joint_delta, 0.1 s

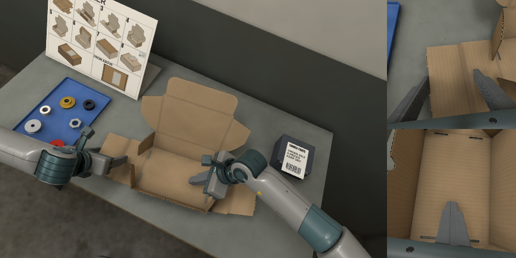R joints 68 57 -80 114 -92 65 -30, 539 -213 18, 5 42 -91, 99 -12 0, 0. L joints 73 33 -94 129 -142 84 -85, 555 70 23, 52 -15 -84, -10 -99 12, 85. Torso joints 655. Camera 266 -156 806, 51 -2 -86, 20 -97 14

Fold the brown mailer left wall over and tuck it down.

R490495495493491489498500 L498499502501501495502499 T499
